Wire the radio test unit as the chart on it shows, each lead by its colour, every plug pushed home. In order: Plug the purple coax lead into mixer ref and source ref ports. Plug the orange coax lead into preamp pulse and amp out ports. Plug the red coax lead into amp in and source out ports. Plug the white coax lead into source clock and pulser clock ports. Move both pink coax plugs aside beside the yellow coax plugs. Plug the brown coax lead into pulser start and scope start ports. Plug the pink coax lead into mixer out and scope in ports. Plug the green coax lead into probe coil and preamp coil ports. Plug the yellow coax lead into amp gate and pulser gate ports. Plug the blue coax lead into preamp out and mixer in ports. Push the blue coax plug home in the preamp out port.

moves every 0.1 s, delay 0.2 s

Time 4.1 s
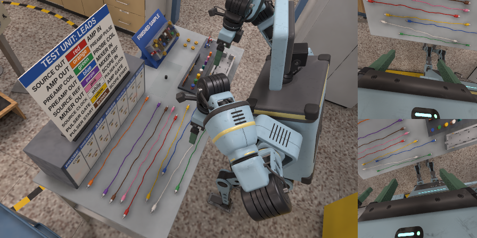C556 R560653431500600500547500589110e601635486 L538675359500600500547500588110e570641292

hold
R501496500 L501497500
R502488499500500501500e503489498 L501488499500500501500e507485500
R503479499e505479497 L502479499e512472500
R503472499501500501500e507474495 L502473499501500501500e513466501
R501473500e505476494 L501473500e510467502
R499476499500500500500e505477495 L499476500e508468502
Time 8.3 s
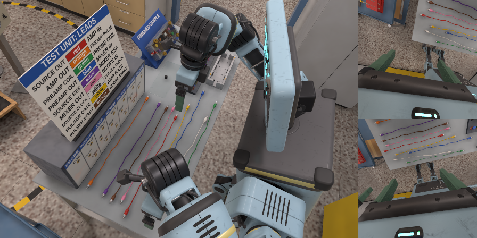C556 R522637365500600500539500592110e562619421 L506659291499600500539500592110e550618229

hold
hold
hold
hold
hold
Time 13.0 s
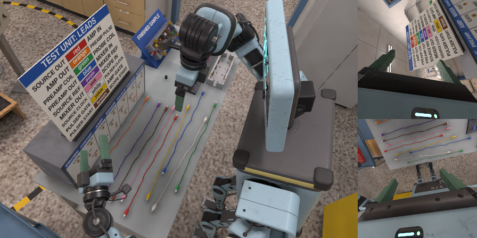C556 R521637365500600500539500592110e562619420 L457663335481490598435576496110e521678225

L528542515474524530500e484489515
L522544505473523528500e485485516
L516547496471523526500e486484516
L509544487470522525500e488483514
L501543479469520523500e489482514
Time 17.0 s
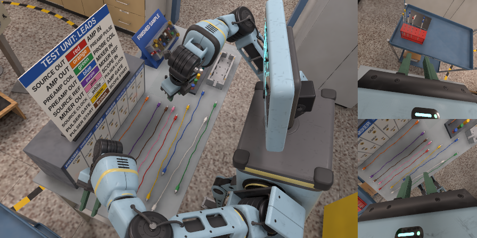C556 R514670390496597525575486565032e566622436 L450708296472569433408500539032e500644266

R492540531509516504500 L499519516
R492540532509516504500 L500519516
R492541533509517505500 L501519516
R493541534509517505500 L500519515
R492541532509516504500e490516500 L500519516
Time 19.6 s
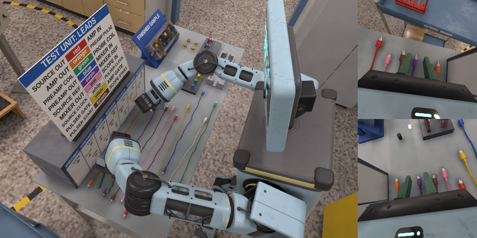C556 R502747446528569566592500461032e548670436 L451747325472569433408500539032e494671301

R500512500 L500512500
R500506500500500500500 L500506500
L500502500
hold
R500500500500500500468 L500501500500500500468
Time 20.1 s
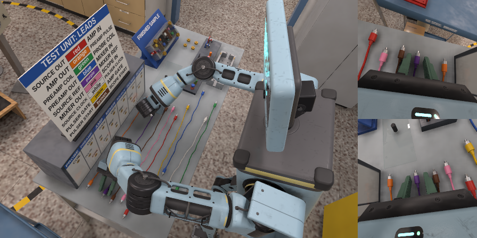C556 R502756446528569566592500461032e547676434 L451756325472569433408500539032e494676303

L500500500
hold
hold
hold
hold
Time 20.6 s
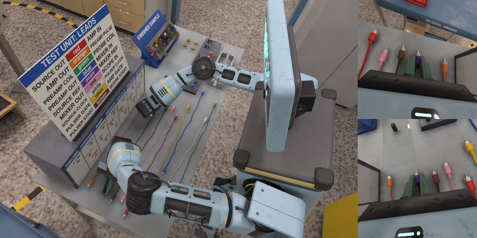C556 R502756446528569566592500461013e547676434 L451756325472569434408500539013e494676303

R501496500500498500500 L501497500501502500500
R502491500500495501500 L503492501501505500500
R504484498499491503500 L505483501502509501500
R507478495498488503500e510475523 L508476500503512502500
R508471493498485504500e514473528 L511470499504515502500e499466474
R509468492498483505500e516470527 L513468499504518501500e502466471
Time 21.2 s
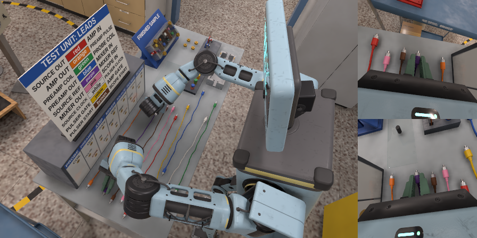C556 R503751445520570568595502470013e548671438 L452751325465570438413499548013e493672299

R508466491498482505500 L513467500504519501500e503476465
R507467489497481505500 L512469503504518502500e504485466
R503473486498481504500 L511475510504518502500
R498479483498482505500 L511479521504519502500
R493486480498482505500 L513484533504519502500
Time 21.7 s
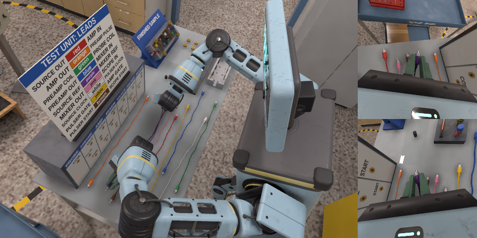C556 R507735440493574567599510499013e557655450 L458736325447573457431492572013e494658282

R489489478497481505500 L514488540504518502500
R487490476497481505500 L515489543504519501500
R487490474498481505500 L516489543504519501500
R487490473498481505500 L515488542504519502500e501492513
R486490473497481505500 L513488544505519502500e502492516
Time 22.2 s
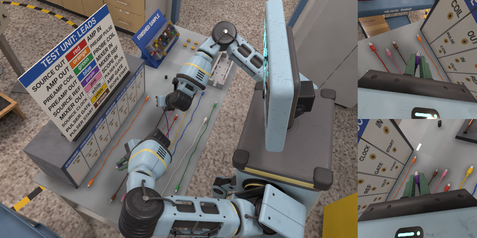C556 R502727428461574555591521536013e562648453 L467727345433573486463483591013e495652283

R485491476497481505500 L510491544505519502500
R483492478498481506500 L507493543505519502500
R481498481498481505500 L502499539504519502500
R476501483497481505500 L496501536505519502500
R471506487497481505500 L489506533505519501500
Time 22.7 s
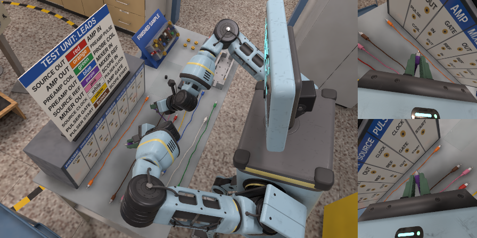C556 R494722415438570535571531564013e563645453 L473722368431571517497475597013e495650290

R468510491497482506500e499513505 L483511530505519501500
R467512494498483505500 L478514527504518502500
R467513496498485504500 L477516524504515502500e497515502
R471513500498490503500 L478514521503510501500e498512508
R476514502499494502500 L481514516501505500500e499511511
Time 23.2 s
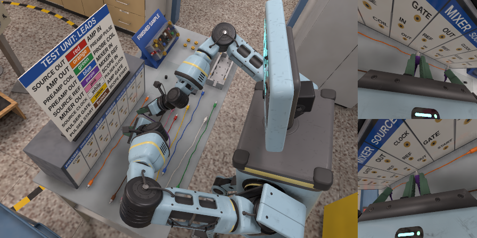C556 R478726410425565509543539581013e563651456 L466727384440566544530468590013e494656291

R482511502 L485512511500502500500e499510510
R487506501 L489507506e500506506
R494505500 Le500504503
R498500500
hold
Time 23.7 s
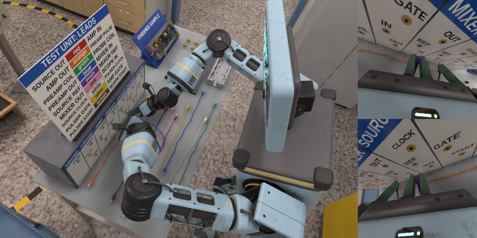C556 R467732411423563502536541584013e559658454 L458732391443566549537467587013e494661296

hold
R499500501 L499500500
R494500502 L495500502
R489500503 L491501504
R489500503 L490500504
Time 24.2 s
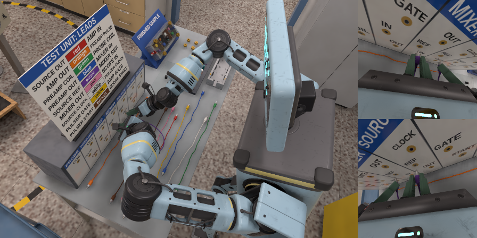C556 R467732411423563503536541584013e559658454 L458732391443565549537467587013e494661296

R490499503 L491500503
R490498503 L492499504
R488498504e498505499 L489499504
R485498505e499508501 L486499505501500501500
R483498506e499510501 L483499506
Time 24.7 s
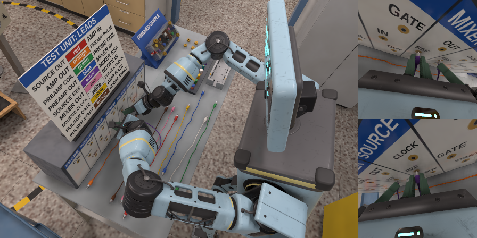C556 R463732412423564503537540584013e558658451 L455732393443566549536467587013e494662298

R486498505e499505499 L486499505
R487498504
R491498503 L490499503
R495498501 L494500502
L495500502
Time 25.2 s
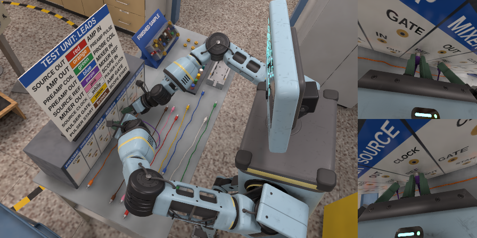C556 R461732413424565502537540584013e557660452 L453732394444567549537466587013e494662299

R495498501
hold
hold
R498498500 L498500501
R500498500 L501500500
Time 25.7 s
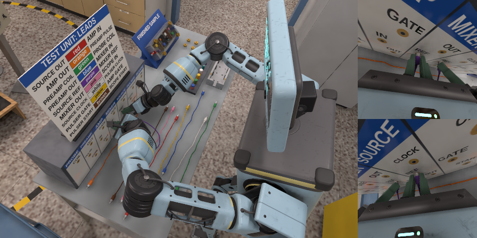C556 R461732413424564502536540584013e558660452 L453732394443566550537466587013e494662298

L502500500
hold
R500498500
hold
hold
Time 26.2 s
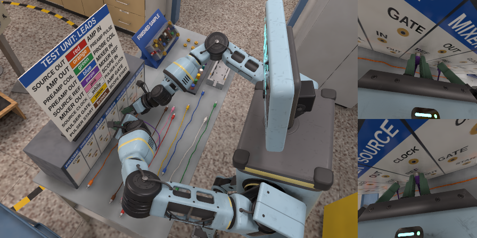C556 R461732413423564502536541584013e558661453 L453732394442565550537466587013e494662298

hold
hold
hold
hold
R501500500500500500500
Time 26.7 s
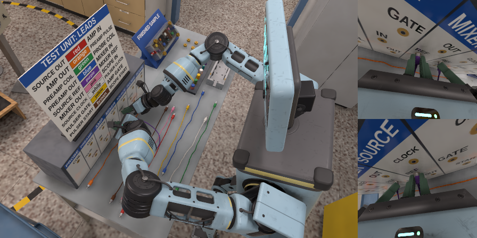C556 R461732413423564503536540584013e558661453 L453732394442565550537466587013e494662298

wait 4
R501500500500500500514 L502500500500500500515
R501500500500500500509 L502500500500500500509
hold
R500500500
R503497500 L503497497
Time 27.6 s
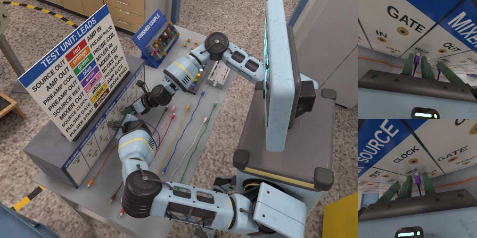C556 R461732413423564502536541584027e558661453 L454732394442565550537466587022e494662298

R512490500 L509490491
R523483500501503500500 L516484485498497500500
R534480501503509498500 L521481478496491499500
R540482504504514495500 L523482473495486499500
R538486511505516494500e506477499 L517486468494484499500
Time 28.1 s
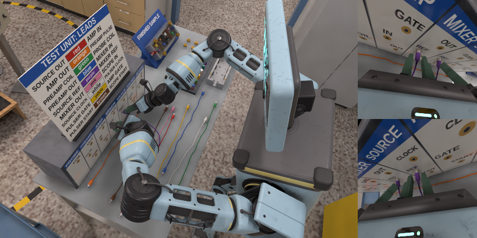C556 R466728413423564504538540584022e561658456 L457729390441565548535467588022e494659294

R533493520505517494500e505482499 L509493465494483499500
R528501528505517494500e505489501 L501501462494482499500e502490496
R525509536505518494500 L493507459493482499500
R523513542505518494500 L486510457493482499500
R522514543505517494514 L482514455493482499514
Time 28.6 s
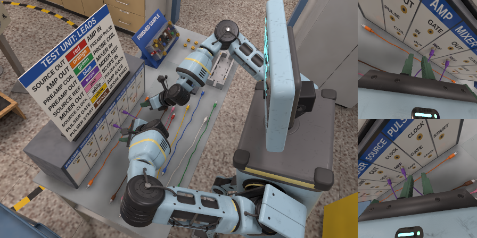C556 R485722420434569529563529572022e565648457 L464724373432570523508476597022e495652291

R521513542505517494500 L480515455494483499500
R515513538505517494500 L477516458494483499500
R505515533505517494500e494518500 L475517462493483499500
R494517527505517494500e486522492 L474518467493483499500
R483519521505517494500 L472518474494483499500
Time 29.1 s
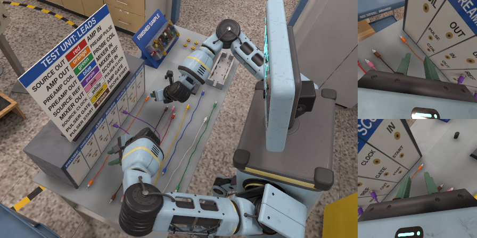C556 R497729442455572553585516550036e567650461 L454730350431572493477487596036e494654286

R476517514505516495500 L472517479494484500500
R475516510504514495500 L474515482495486500500
R479513507503510496500 L479511486496489500500
R486508505502506498500 L486507492497493500500e500514507
R493505502501503499500 L493504496499496500500e500512502
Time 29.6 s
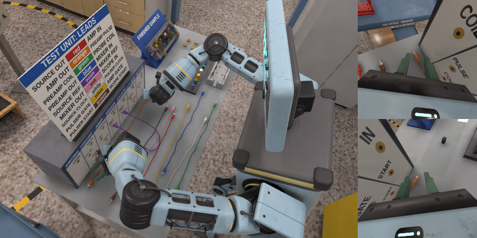C556 R489739452482570569597503523036e556663451 L439740336438570465449498586036e493663292

R498502501 Le500506499
L499500499500500500500
R500500501500500501500 L500500500
hold
hold
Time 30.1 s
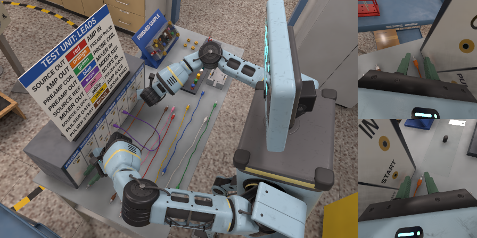C556 R485741454488570571599500517036e553667446 L435742334441569459443500582036e493667294

R499505500500502500500 L498506500
R499512500500504500500 L496513501
R498522500500505500500 L496523502
R498527501501505500500 L496526502
R499526500 L498525501
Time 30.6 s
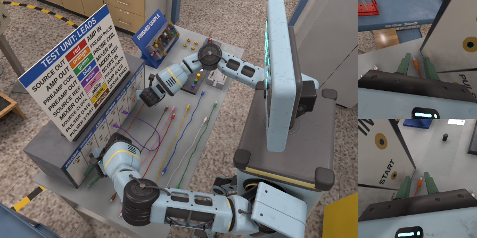C556 R485744454490570571599500514036e552669444 L434745334441569459443500582036e493669295

R500519498500501500500 L500519499
R500511498 L501512500500501500500
R500506499 L500507500
R500503500
hold
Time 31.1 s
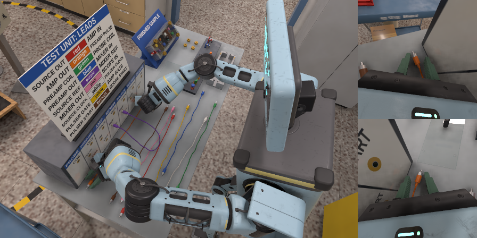C556 R484755454494569572600500509036e550678440 L433756335441569459443501582036e493677298

hold
R500500500500500500464 L500500500500500500464
hold
hold
L500500500
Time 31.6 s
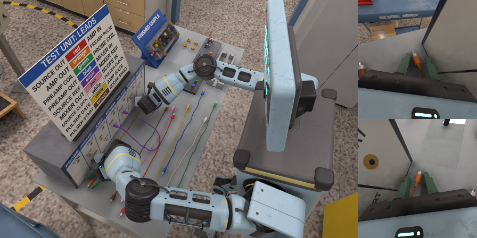C556 R484756454493569572600500509028e550678439 L433756335441569459444501583035e494677298

hold
hold
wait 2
R506492498 L506492497
R513483494 L514483495
R524479490 L525480492
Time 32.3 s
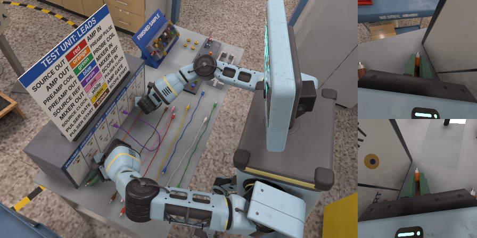C556 R484755454493569572600500509012e550678439 L433756335441569459444500583013e494677298

R534484487 L535485489
R540490485 L540491486
R543494484 L542494484
R543496484 L543496483
R543495483 L544497483
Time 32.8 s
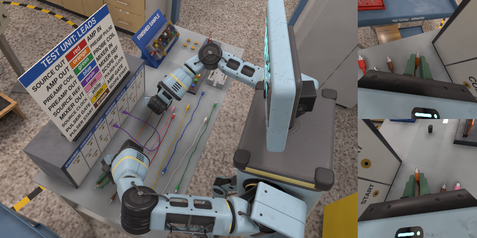C556 R498748448493569572600500510012e554669448 L447749330440569459444500583013e493669288

R543496484 L544498483e501494486
R542497484 L543497483
R533495482500499500500 L536493486500501500500
R521490478500496500500 L526487491500503500500
R503487472500492500500 L512481497499507500500
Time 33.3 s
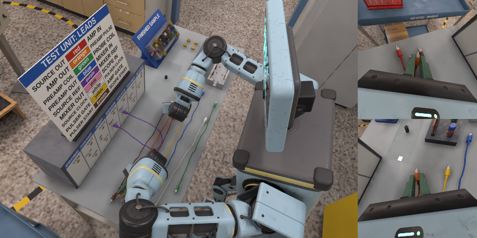C556 R520746438493569572600500510012e558665454 L470747320441569459444500583013e493666279

R487485469499489501500e490488481 L499474503499510500500
R473481467499487501500 L489469507500512500500
R465479465498485502500 L485467510500514500500
R464479462498484502500 L483467511500515500500
R465476461499484502500 L482465512500515500500
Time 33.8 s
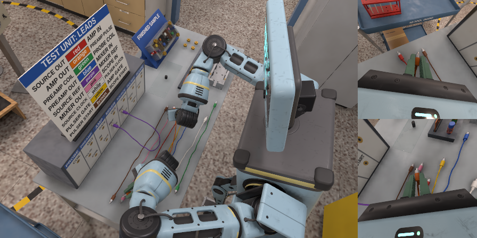C556 R519738424481570569597502525012e554660447 L475735319435569468456500590013e495657272

R466474461499485502500 L483466511500514500500
R465474460498485502500 L484466512500514500500
R464475459498484502500 L485467512500514500500
R464478459499484502500 L484470511501514500500
R466485463499484502500 L484476512501515500500e510489487
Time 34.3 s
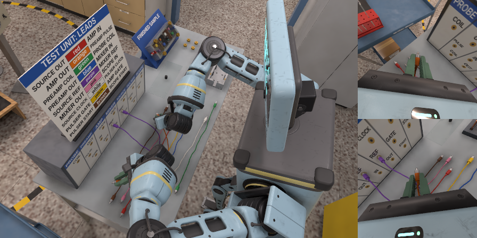C556 R500726403460570559586506551012e549653435 L466717325429569486482501598013e500647263

R466492467498484502500 L484484514500515500500e506494492
R466501472498484502500 L484494518500514500500e501500498
R466510477498485502500 L483505522500514500500e496506503
R466520482499485502500 L483517525500515501500e492509509
R466527485499484502500 L483526528501515501500
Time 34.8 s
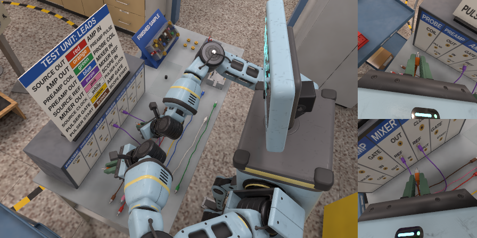C556 R481719385443570543567509573012e546653425 L458707333428569506509501600013e503643257

R468532488498485502500 L483531529500514500500
R470531491498487502500 L483530528500512500500
R474530494499489501500 L484529523500510500500
R478527497499492501500 L485528516501507500500
R482523501 L486524510
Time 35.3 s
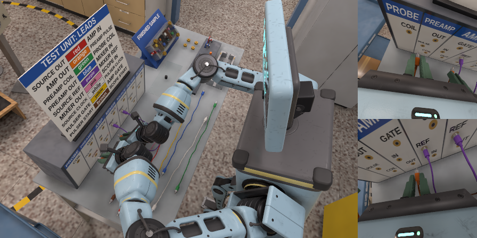C556 R463732377432569525546513588012e543664421 L449719348432569523533501594013e498650265

R486521504 L487520506
R490515504 L490513503500500500500
R494509502 L494509501
R497503501 L498504500
L499501500
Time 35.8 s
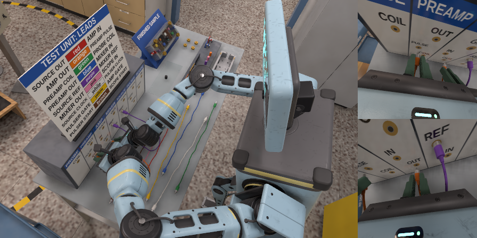C556 R454743378430569519539514591012e542674417 L442731353433569528539500592013e495657271

R500500500
L500500500
hold
R499501502 L499501500
R497502504 L498502500
R495502505 L498503501
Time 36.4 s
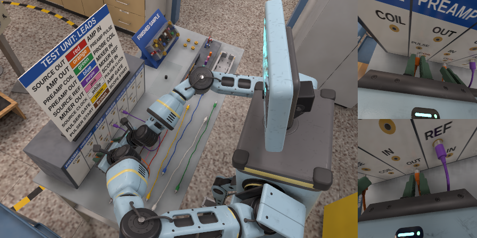C556 R453744378430569519539514591012e542675416 L441732353433569528539500592013e495658271

R495501503 L497502501
R495501502 L495500502
R492500504 L493500502
R490501506 L492500504e499498508
R488501507 L491499505
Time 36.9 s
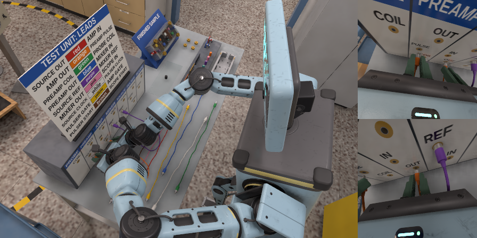C556 R451745379430569519539514591013e542676416 L440732354433569528539500592013e495659272

R485499508 L489499505
R482498510 L487499505
R484498509 L488499505
L491499504
R493501505 L497500501
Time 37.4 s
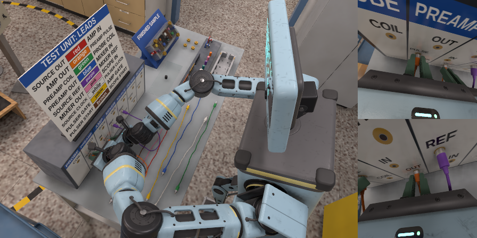C556 R449745380431570519539514591013e542677414 L437732355434570528539500592013e494658276

R497501503 L500500500
R498501503 L500500500
L500500500
hold
hold
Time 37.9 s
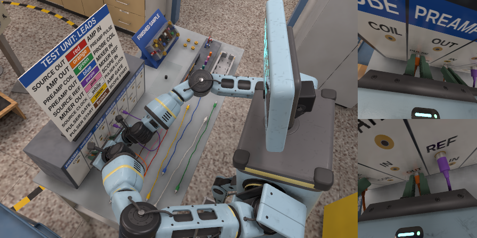C556 R448745381430569519539514591013e542677415 L436732355434569528539500592013e494658275

R499501502 L501500500
R501501501 L501500499
hold
hold
R502501501501500500515 L501500499500500500515
R502501501501501500509 L501500499500500500509
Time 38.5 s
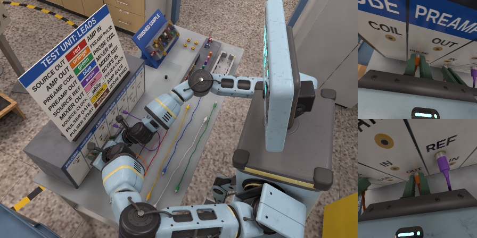C556 R448745381430568519539515591013e542677415 L436732355433569528539500592013e494659275

R501501501500501499500
hold
R501499500 L501499499
R509492498 L507492497
R518483498500502500500 L515483493500498500500
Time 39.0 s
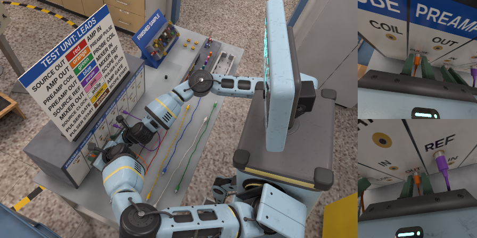C556 R448745381430569520539514591022e542677415 L437732355433569528540500592022e494659275

R526476502500508500500 L519475485500492500500
R532473507501515499500 L519470477499485500500e508478487
R534470511501519498500 L519470471500482499500
R534470514501520498500 L518473469500481499500
R534475520501520497500e504476507 L515479469500481500500
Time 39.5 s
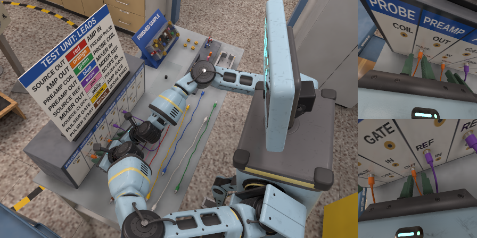C556 R458736382433569528549513586022e543668419 L444722349430569521529500596022e497652269

R535478526501520497500 L512482469499480500500
R536483532501520498500 L510489469499480500500
R537487537501521498510 L508496470500480500510
R537490539501521497500 L508502471500481500500
R536491538501521498500 L509504472500481500500
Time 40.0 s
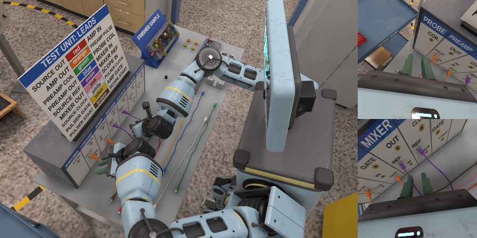C556 R477723392449570550577511564022e545656425 L451712332428569496494500600022e500646263

R536492538501520498500 L509503472499481500500e501497499
R537493538501520497500 L508501471499481499500
R537494536501521497500e511488519 L507501472500481500500
R536499533501521498500e510487515 L508507473500481500500
R532502528501520498500e508489510 L509511478500481500500
